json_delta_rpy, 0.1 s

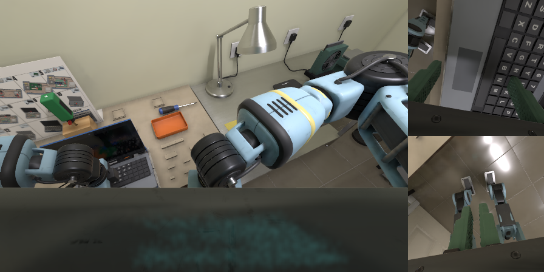R 227 -22 971, 0 0 -100, 0 -100 0, 11. L 275 302 868, 2 1 -100, 91 42 2, 92. Base. Head 0 54. Camera 105 0 1418, 58 0 -81, 0 -100 0

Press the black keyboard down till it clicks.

{"left": {"position": {"x": -1.0, "y": 1.0, "z": 8.3}, "rotation": {"roll": 0.0, "pitch": 0.0, "yaw": -0.2}, "grip": 0.47}}
